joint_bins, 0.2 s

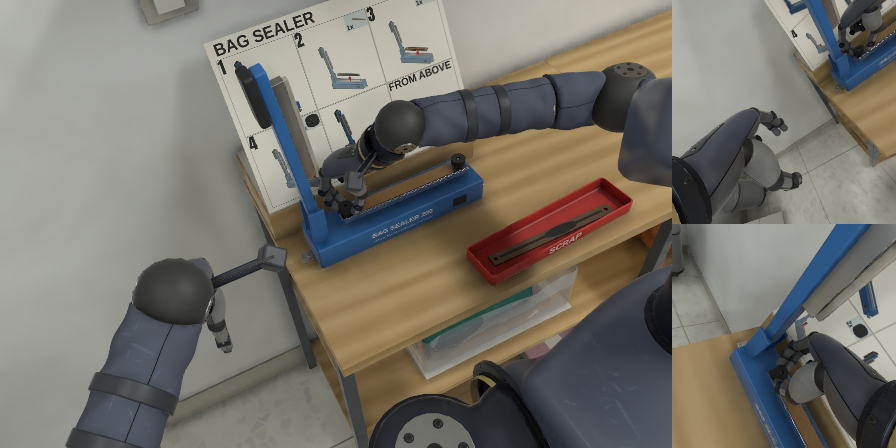R joints 85 11 -87 85 60 -65 46, 578 95 88, 0 0 -100, 84 55 0, 19, tips 15 31 123, 24 66 125, 6 65 124, -10 40 63, -21 39 57. L joints 91 96 -72 136 79 -75 42, 398 357 184, 0 0 -100, -100 0 0, 70, tips 15 -5 124, 24 -89 125, 7 -89 125, -10 -40 66, -21 -39 60. Torso joints 579. Base. Camera -74 310 810, 64 -19 -74, -41 -90 -12

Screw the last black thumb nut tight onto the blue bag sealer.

129 109 126 122 101 78 214 12 129 127 128 128 127 129 129 126 128 128 128 126 128 128 126 128 128 128 128 128 128 128 185 128 128 128 128 128 128 128 128 128 128 128 128 128 128 128 128 128 128 128
